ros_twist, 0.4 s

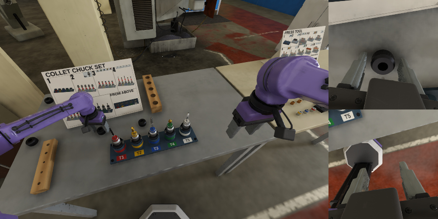R 356 -248 1104, 1 0 -100, 19 -98 0, 59. L 505 335 881, 0 0 -100, -1 -100 0, 59. Base. Head 0 49. Camera 128 0 1469, 66 0 -75, 0 -100 0

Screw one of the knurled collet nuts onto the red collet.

right_twist: {linear: {x: 0.000, y: 0.000, z: 0.000}, angular: {x: 0.00, y: 0.00, z: 0.00}}
right_gripper: {position: 0.059}
left_twist: {linear: {x: -0.002, y: 0.001, z: 0.001}, angular: {x: 0.00, y: 0.00, z: 0.00}}
left_gripper: {position: 0.022}
cmd_vel: {linear: {x: 0.000, y: 0.000}, angular: {z: 0.000}}
head: {pan: 0.00, tilt: 0.00}
